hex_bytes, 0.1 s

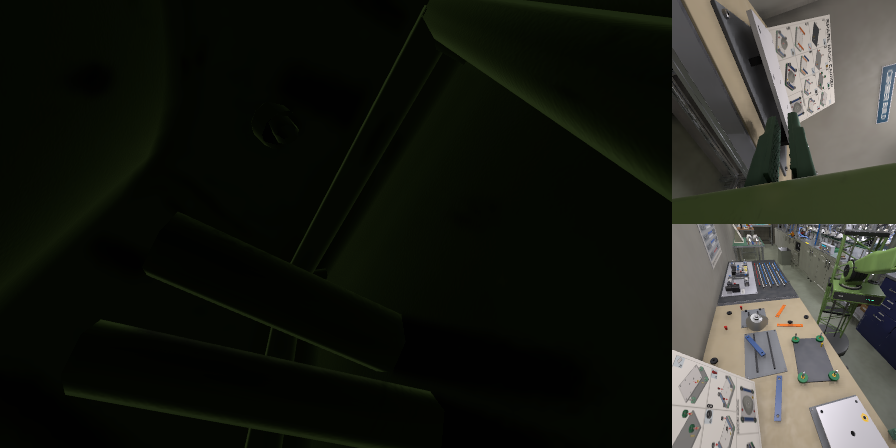R -371 412 282, -20 3 98, 0 -100 3, 12. Base. Camera 446, 3 58 81, 100 -6 0

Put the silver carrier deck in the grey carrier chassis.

8067FD85B800800800E24800800800
